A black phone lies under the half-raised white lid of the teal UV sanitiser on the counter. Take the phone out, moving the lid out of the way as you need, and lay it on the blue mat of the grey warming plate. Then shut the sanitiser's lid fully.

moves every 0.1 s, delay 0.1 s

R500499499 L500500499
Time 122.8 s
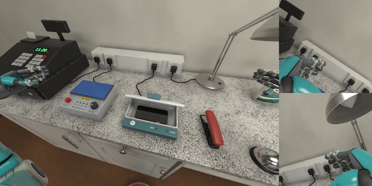C545 R578537297412515544543487590063t510492581i514569582m503570583r492570580l481569568e583565225 L434538304593506537537497407064t510508581i514430582m503430583r492430580l481431568e433576250

Lt500501500i500498500
Lt500505498i500493497m500496498r500498499
R499500498 Lt500511494i500488493m500490494r500493496l500496498
Lt499514491i500482488m500487492r500487492l499492494
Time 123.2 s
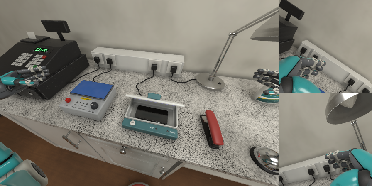C545 R578537297412515544543487590063t510492581i514569582m503570583r492570580l481569568e583565225 L434538304593506537537497407064t510511580i514427581m503428582r492429580l481431568e433576250

Lt500512490i500489491m500488492r500486491l498488490
Li500492493m500491493r500491494l498489489
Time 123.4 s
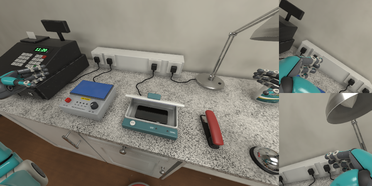C545 R577537297412515544543487590063t510492581i514569582m503570583r492570580l481569568e582565225 L434538304593506537537497407064t509520575i514417575m503419576r492420575l481426564e433576250

Li500496496r500494495
Li500498498m500497498l500496495
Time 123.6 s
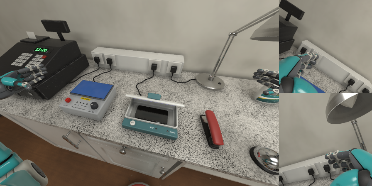C545 R577537297412515544543487590063t510492581i514569582m503570583r492570580l481569568e582565225 L434538304593506537537497407064t510524570i514413571m503414572r492414571l480420558e433576250

Lt500500501i500502501m500501501r500500499l500499499
L505505499503501504500t500496504i500507505m500505504r500505504l501504504
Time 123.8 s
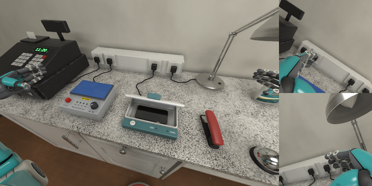C545 R577537297412515544543487590063t510492581i514569582m503570583r492570580l481569568e582565225 L434538304593506537537497407064t510524570i514412570m503412571r492412569l480418556e433576250

L513514500508504510500t500496504r500505504l501504505
L519520500512505514500i500505504m500505504r500505504l501504504
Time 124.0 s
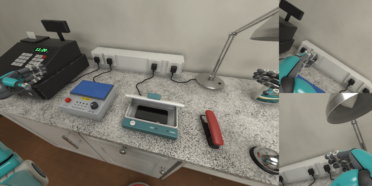C545 R577537297412515544543487590063t510492581i514569582m503570583r492570580l481569568e583565225 L435540304593509536536501407064t510523572i514416573m503416573r492415571l480420558e435578249

L520522500512505515500t500498502i500505504m500505504r500505504l501503503
L520522500511505515500i500504502r500504503
